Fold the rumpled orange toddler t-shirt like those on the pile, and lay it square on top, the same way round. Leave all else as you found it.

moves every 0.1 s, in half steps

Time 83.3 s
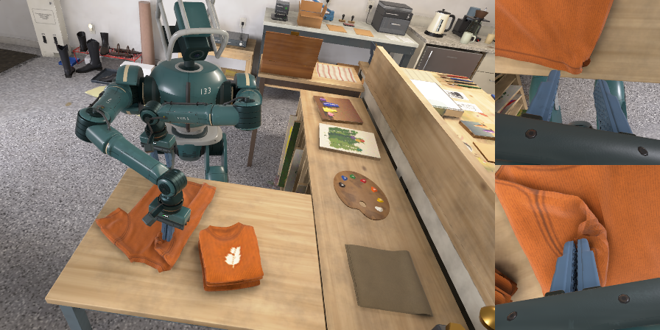C537 R462697405491599493404493527003e403626445 L445679474509599508404507527040e513613463

R494502501
hold
hold
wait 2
R498494500500500498500
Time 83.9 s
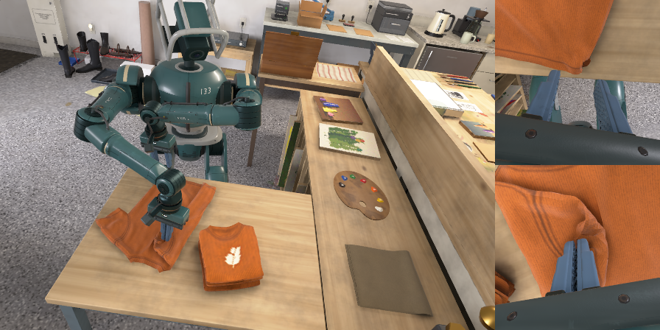C537 R461697405491599493404493527002e402626445 L445679474509599508404507527040e513613463

R496486501499500496500
R492480500499500494500
R490480502499498494500
R486482501498500492500
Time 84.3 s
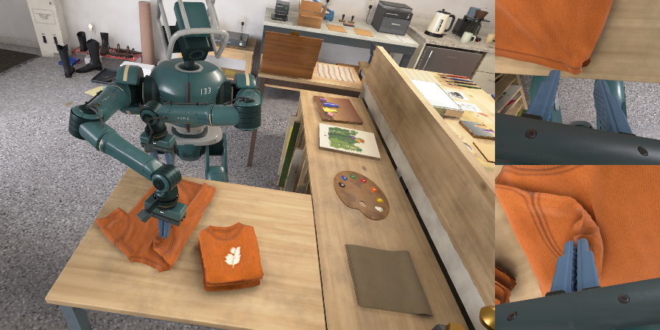C537 R460693406494600492404497526002e398624445 L445680474509599508404507527040e513613463

R482484504497500488500
R477486505497500486500
R473490506497500486500
R473496506497500484500
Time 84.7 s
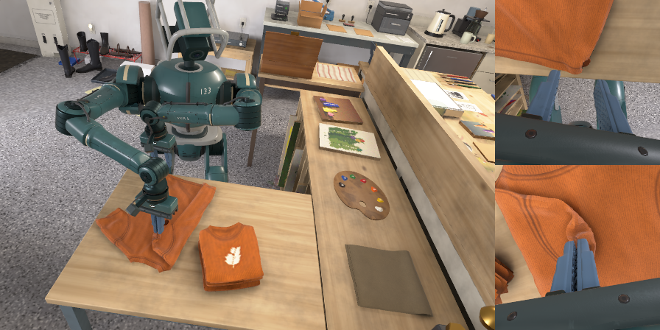C537 R455690406503599490404506526002e388623447 L445679474509599508404507527040e513613463

R473500506495500485500
R473504506495500485500
R475508505496500482500
R476514503496500480500
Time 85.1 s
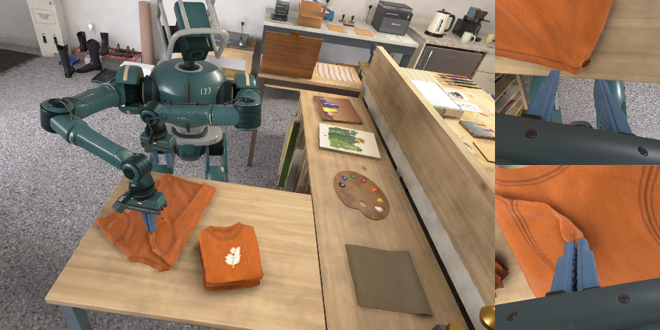C537 R450691408515598487405518526002e376625450 L445679474509599508404507527040e513613463

R480516502496500480500
R486518501494500483500
R490518500494500483500
R494518501497500484500
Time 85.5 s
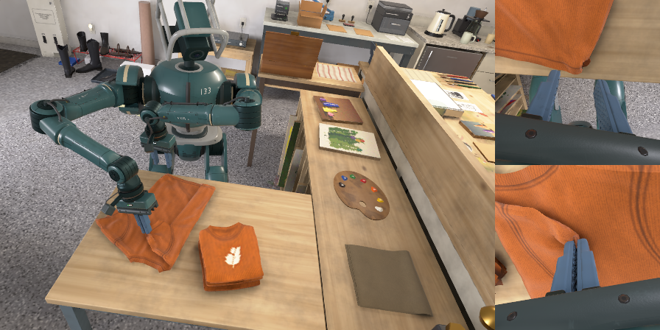C537 R446695408528595483408531525002e366629453 L445679474509599508404507527040e513613463

R496514501497500486500
R498508498
hold
hold
hold
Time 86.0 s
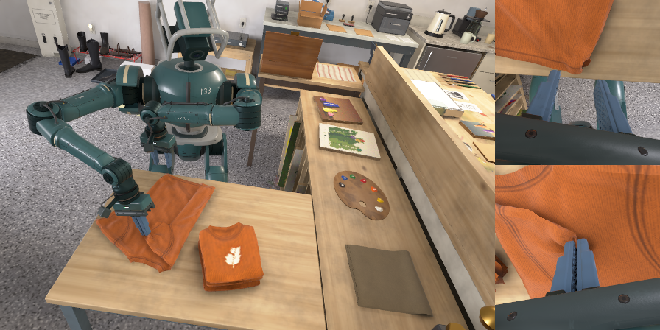C537 R446696408533593482410537524002e363631455 L445679474509599508404507527040e513613463

hold
R500502500
R500504500
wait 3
R500500500
R500498500500500498510
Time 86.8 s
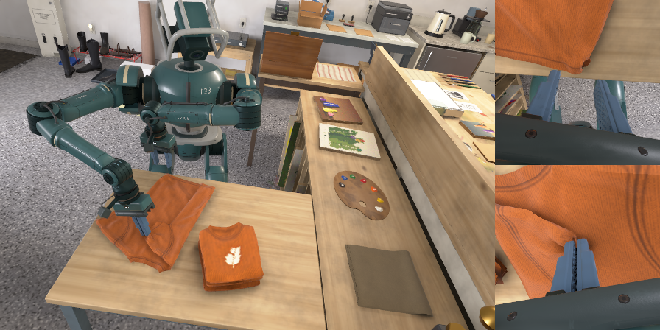C537 R446697408533593482410537524002e363631455 L445679474509599508404507527040e513613463

R500496500500500498507
R500496500500500500511
R500494500
R500494500500500500510
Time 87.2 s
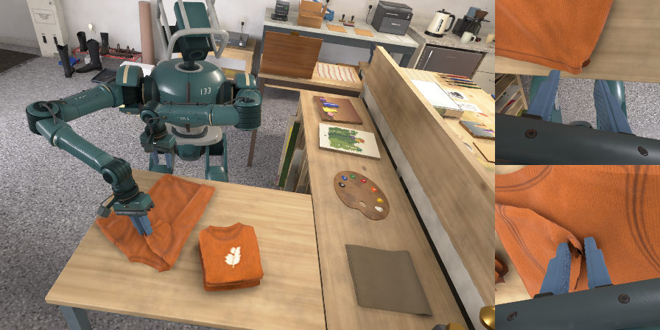C537 R446696408534592482411537524018e363631455 L445680474509599508404507527040e513613463

R498496500
R498496500500500500503
R494492501
R490486502500500500503
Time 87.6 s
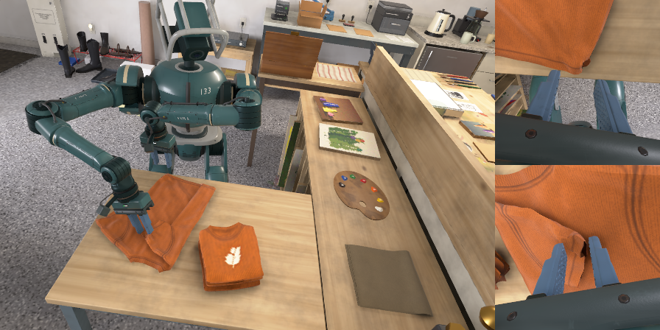C537 R445695408534592482411538524027e362631455 L445680474509599508404507527040e513613463

R487482505
R487478505500500500503
R486480503
R488484503
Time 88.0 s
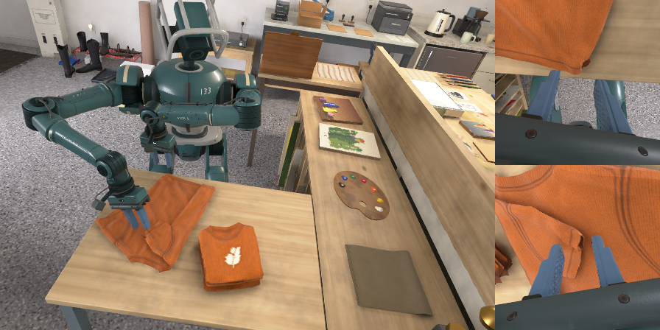C537 R442691409534592482411538524033e360629457 L445679474509599508404507527040e513613463

R492492502
hold
hold
R489494504503504503500 L498502502500500500497
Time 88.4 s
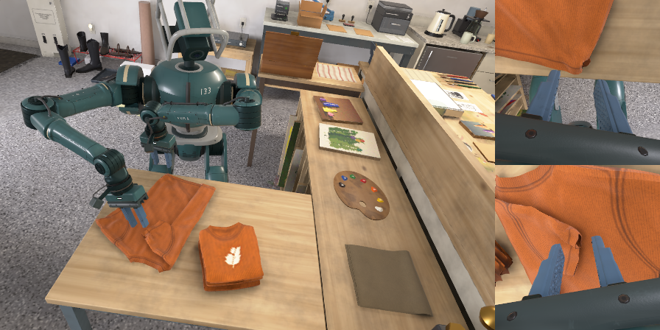C537 R441689409534592482411537525033e359629458 L445680474509599508404507527040e513613463

R475486507506508507500 L499502504
R465482510508510509500 L499504506
R464484512508510509503 L498506509
R458486513510512510500e488482511 L498510509500500498500
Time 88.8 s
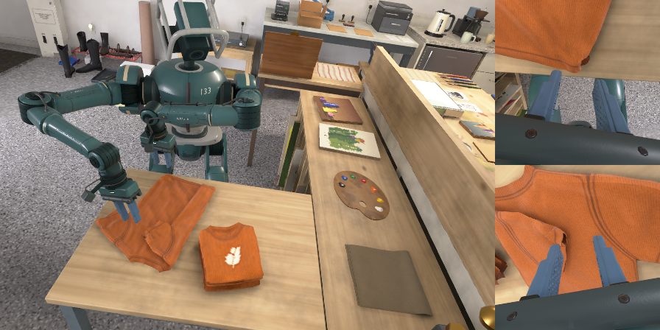C537 R434686412527595485411530533036e356626459 L445681475509599508404507527037e513613463

R454488514511514512500e490480510 L499512506498500498496
R452492514513514514500 L499512506498500498500
R450498515513514514500 L499514504
R448504515511514512500 L498516502
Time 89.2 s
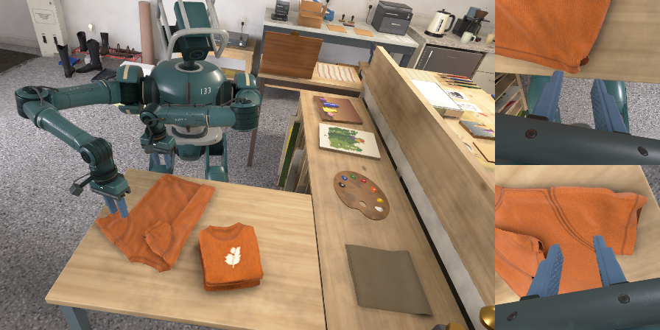C537 R424685415517598491412519545036e354623462 L444683476510599507404508527033e511614463

R444508516508512510500 L500520500e496504499
R444518516508512509500 L500522500
R446526516508510509500 L500524500
R460532513508508509500 L500528500
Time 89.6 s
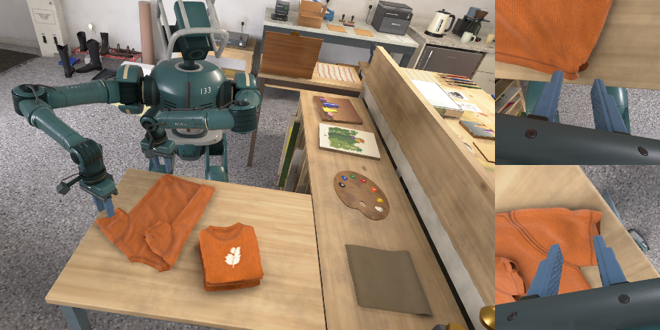C537 R412689418510599496415510552036e349624466 L444688476510599507404508527033e511616463

R475532507506508509500 L500530500
R488534503503506505500 L500532500
R496534501 L500534500
R500534500 L500534500
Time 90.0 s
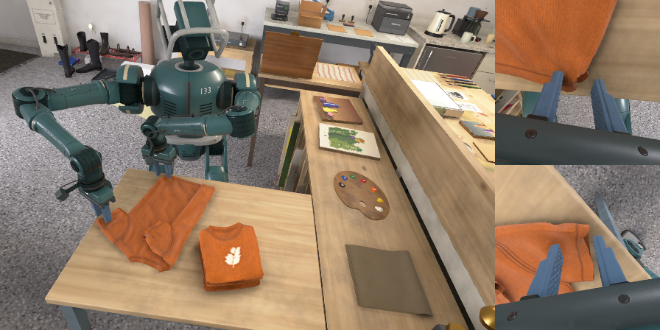C537 R410696419507600498417507555036e348626466 L444695476510599507404508527033e510619462

R500530500 L500530500
R500520500 L502520500
hold
L500506500
L500506500500500498500
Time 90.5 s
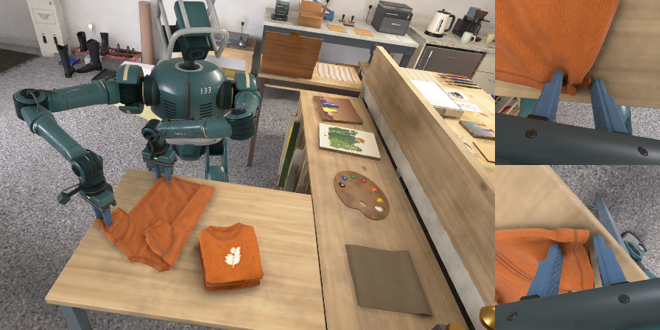C537 R410699419506600498417506555036e349628465 L444698477510599507404508527033e509621462

hold
R502504500502500498495 L500506500500500498494
L502506500
R505504497500500498492 L506506499500500498492
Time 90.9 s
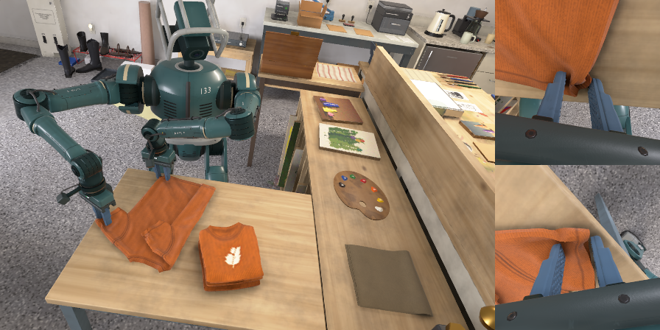C537 R410699419506600498417506555031e349628465 L444698477510599506404508527027e509621462

R507504494 L509506496
R509502494500500500493 L511504496502500498494
R507502494 L511504496
R505502497500500498495 L510504498500500498495
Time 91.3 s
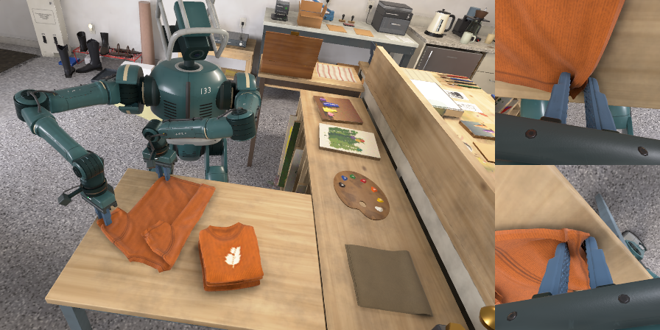C537 R411699418506600498417506556020e350628464 L445698476510599507404508527018e510622462

R505502497 L508504498
R503502497500500500495 L506504499500500498496e502490502
R503502497 L508504498e504492501
R503502497500500500497 L506504499500500500497
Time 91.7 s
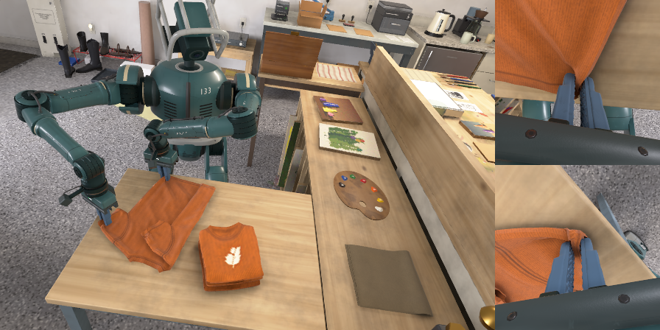C537 R412699418506600498417507555010e350628464 L446698476510599506404508527008e511620462

R505502497 L506504499
R503504497500500500495 L506504499
R503504497 L506504499
R505504497 L506504499
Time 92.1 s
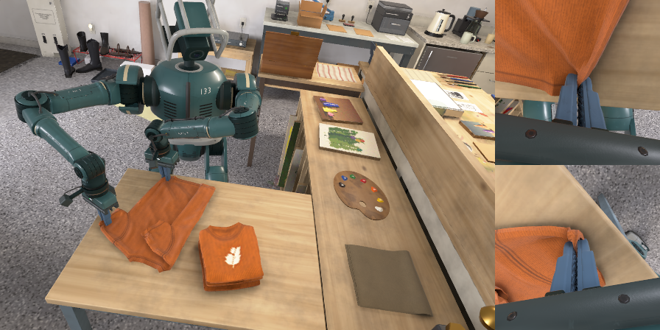C537 R412699417507600497417507555003e351628463 L447698476510599506404508527004e512620462

hold
L504504499
hold
hold
R500492500502496502500e502486500 L504500499
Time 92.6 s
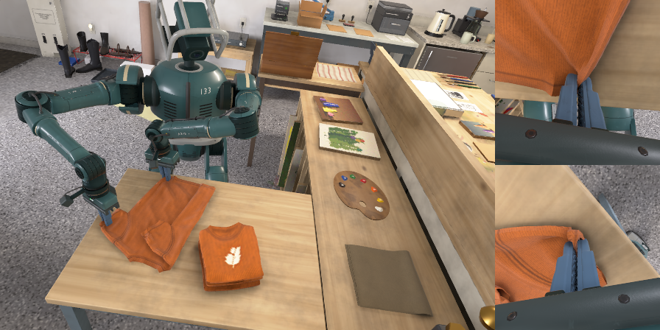C537 R413699417507600497417507555003e351628463 L447698476510599506404508527004e512620462

R502482500500494502500e505486497 L504494499502500500500
R505472497498494502500e505488497 L504490499
R506470499498492502500e505490497 L502486500502500502500
R508468498501492504500e507482496 L504484499
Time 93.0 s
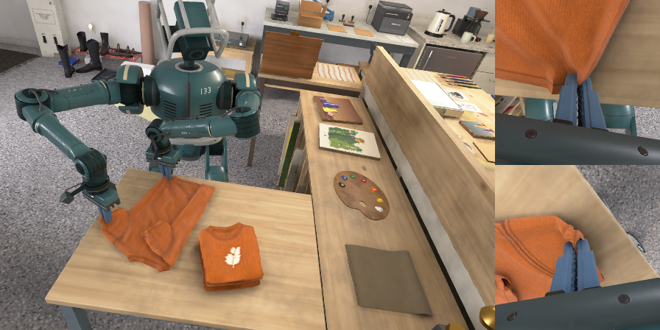C537 R414694416505600497414506551003e352625463 L448696475510599507404507527004e513619462

R512468497501492504500 L504484499501500504500
R514468497499490504500 L504486499
R515466495499490504500 L506486499501500504500
R522468495499490506500 L508484498501500506500
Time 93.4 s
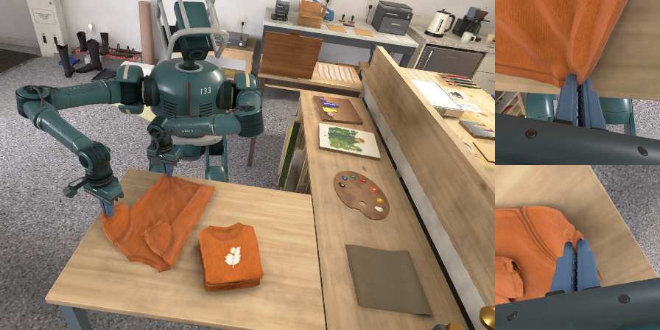C537 R416687416502600497411503546003e355622461 L449693475507599508404505527004e516618462

R527468492500490508500 L512484497501500506500
R533470491500488508500 L513486495503500505500
R535472490500488508500 L513488495504500507500
R539478490500490508500 L513490495502500508500
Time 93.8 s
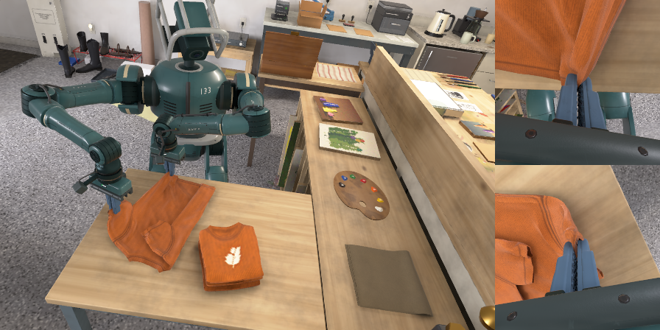C537 R423681414497600497408498539003e362618457 L452690474503600509404500527004e522618463

R541480489500490508500 L516492497502500508500
R543484489500488508500 L516494497502500508500
R547486488500488510500 L517494494504500509500
R547492488502488510500 L517496494504500509500
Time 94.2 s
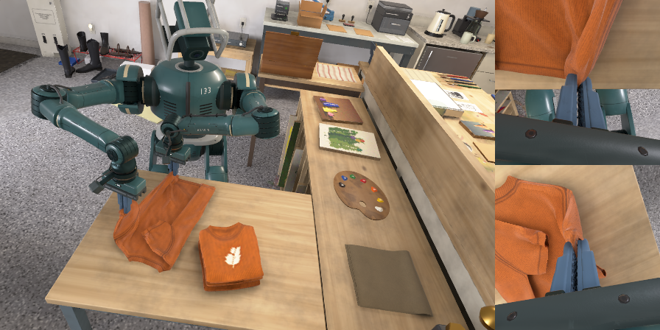C537 R432677411491600497405492531003e373616452 L455688474496599511404494527004e530619463

R546496486502488510500 L517498494502500510500
R546502486500488510500 L517500494502500510500
R547506488501488512500 L518502496504500511500
R547510488503488512500 L518504496504500511500
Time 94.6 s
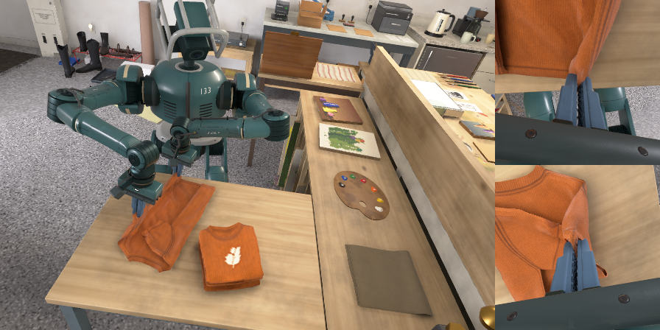C537 R442677409483599497404484523003e387615448 L459688473489599513405486526004e538621465

R545512488503488512500 L517504494502500510500
R541516489503488512500 L515506495502500510500
R537518490503490512500 L514508497503500512500
R535522490503490512500 L513510495504498511500
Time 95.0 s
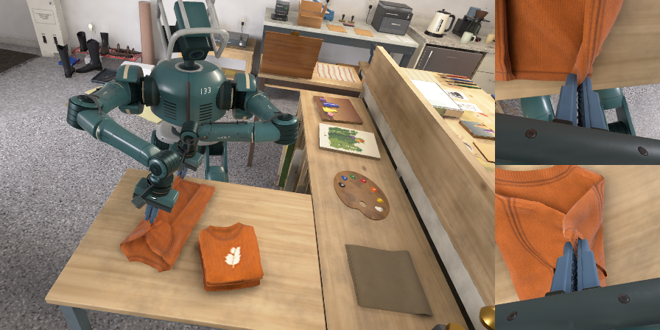C537 R450679407476597497404477516003e401618446 L462689472482597515406479526004e546625468

R533528491503488512500 L513512495504500511500e532512514
R529530492504488511500 L511512496503500512500e532516514
R523530493504490511500 L508512498503500512500e527520513
R518530496503490512500 L506514499503500512500e527522513
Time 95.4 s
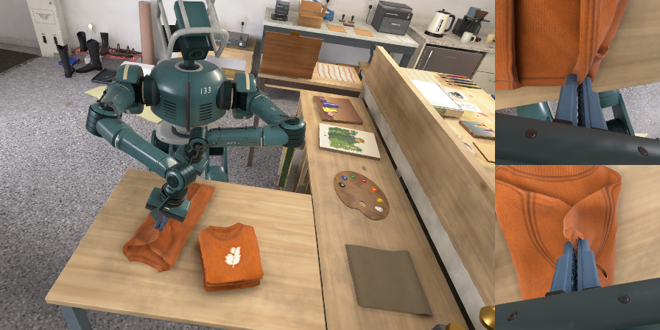C537 R457686405467594498406467507003e413622447 L464692471473595517408469525004e552628470

R514530497503490512500 L506514499504500511500e521520512
R509528496504490511500 L504512499504500511500
R509528496504492511500 L503512497503500512500
R506528499504492509500 L502512498502500510500
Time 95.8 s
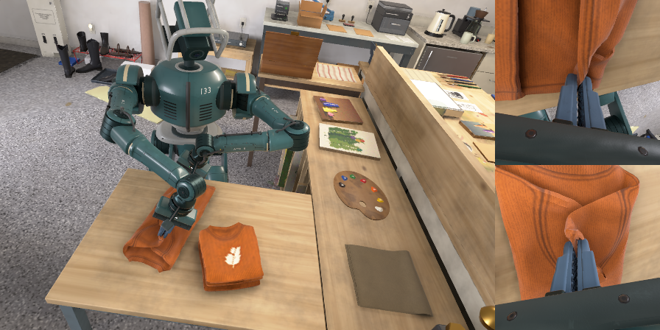C537 R459692404459591498409459499003e421627448 L465695471465592519411461524004e557633473

R504524501502492508500 L502510500502500508500
R502514500
hold
hold
